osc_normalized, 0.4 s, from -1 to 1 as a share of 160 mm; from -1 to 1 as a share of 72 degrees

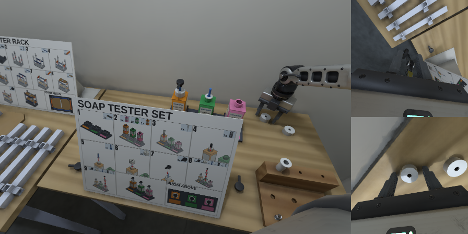R 435 -532 20, 0 0 -100, -86 -51 0, 60. L 438 381 253, 0 0 -100, 35 -94 0, 32. Base. Head -17 49. Camera 115 -23 536, 63 -20 -75, -30 -96 0

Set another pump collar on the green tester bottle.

[0.000, 0.000, -0.007, 0.002, 0.007, 0.000, 0.64, 0.000, 0.000, 0.000, 0.000, 0.000, 0.000, 0.42, 0.000, 0.000, 0.000, 0.000, 0.000]
